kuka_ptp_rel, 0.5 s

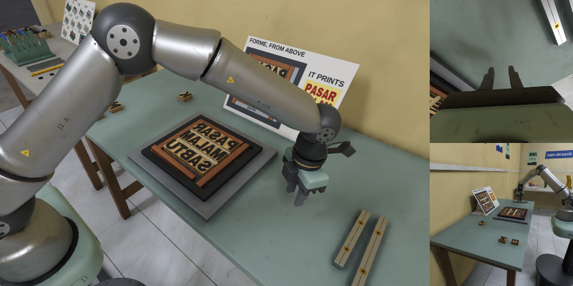R joints 21 44 -24 81 20 59 -15, 527 -357 80, 0 1 -100, -56 -83 -1, 32. Torso joints 484. Base. Camera 112 -468 587, 56 51 -66, 67 -74 -1

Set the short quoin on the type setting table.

PTP_REL {A1 14.46, A2 16.02, A3 6.61, A4 -32.06, A5 -3.90, A6 13.83, A7 -24.74}
